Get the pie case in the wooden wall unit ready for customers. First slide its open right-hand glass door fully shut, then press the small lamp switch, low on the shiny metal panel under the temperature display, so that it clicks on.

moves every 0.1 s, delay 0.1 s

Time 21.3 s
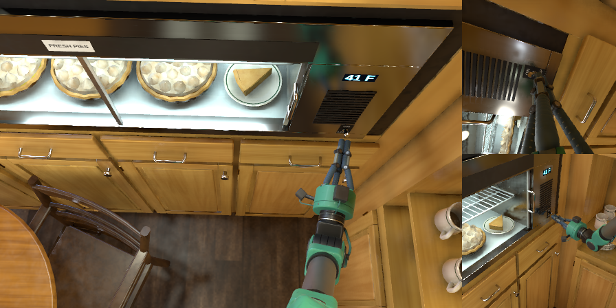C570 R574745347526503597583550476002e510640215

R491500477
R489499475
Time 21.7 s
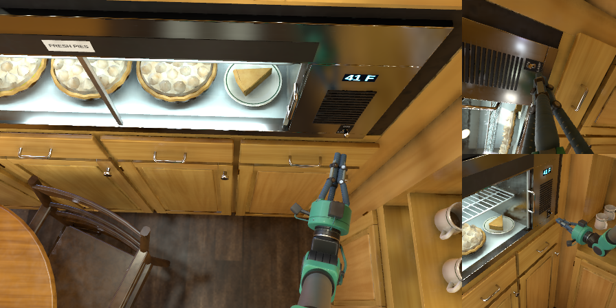C570 R570745337526504596583550476002e508636210

R488496474500500500540
R487495475500500500540
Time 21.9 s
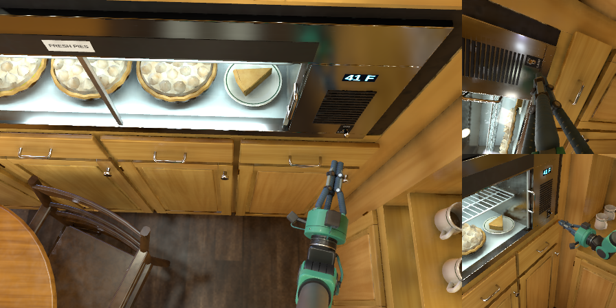C570 R567744331526504596583550475002e507634207

R487495477500500500540
R486495478501500500540
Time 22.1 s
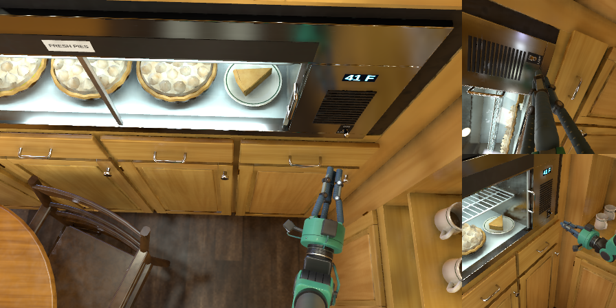C570 R564743326526504596583550475023e505631204

R485495479501499500540
R486496482500499500540
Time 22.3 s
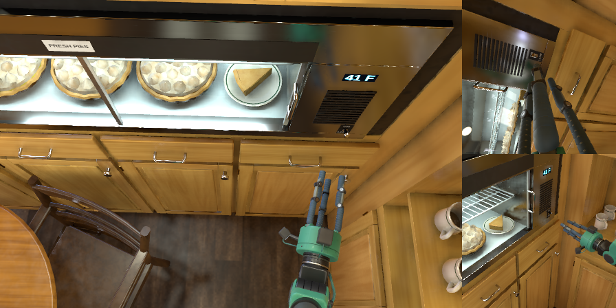C570 R561742321526503596583550475042e504628201

R488495484500500500540
R490497487500500500540
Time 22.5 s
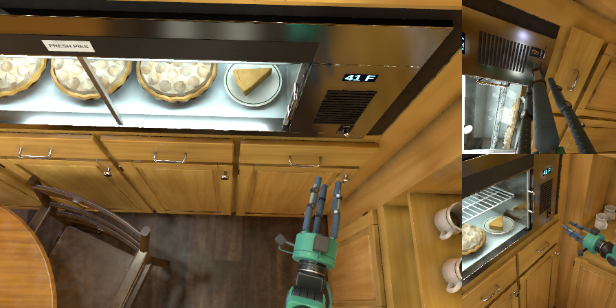C570 R557741316526504596583550476056e501625198

R493497491500500500540
R495498494500500500540
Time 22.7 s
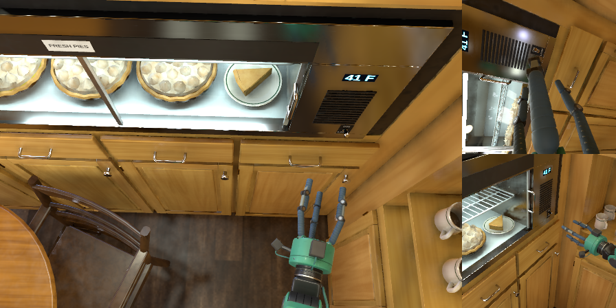C570 R556741315526504596583550476093e501625197

R496498497500500500532
hold
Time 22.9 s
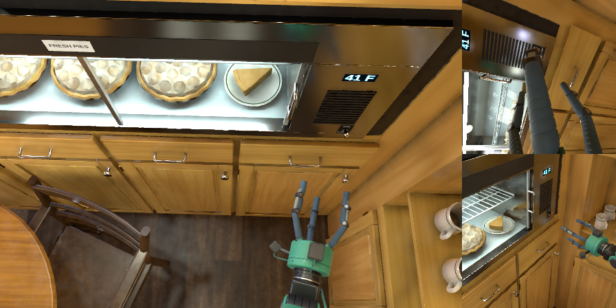C570 R555740313526504596583550475128e499624196

hold
hold
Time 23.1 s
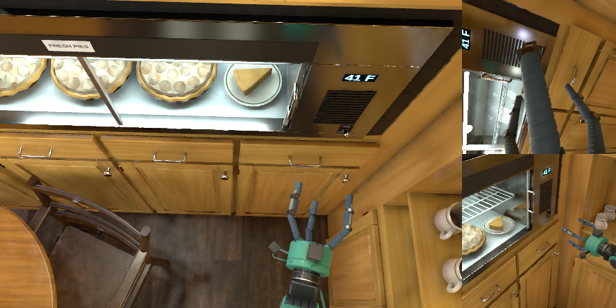C570 R555740313526504596583550475128e499624196

hold
hold
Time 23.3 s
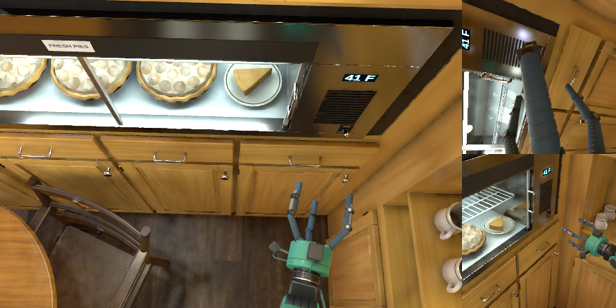C570 R555740313526504596583550475128e499624196

hold
hold
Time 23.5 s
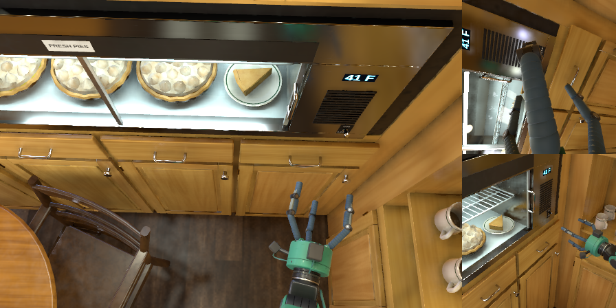C570 R555740313526504596583550475128e499624196

hold
hold
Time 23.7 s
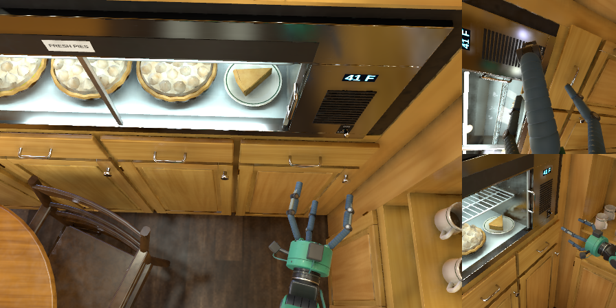C570 R555740313526504596583550475128e499624196

done
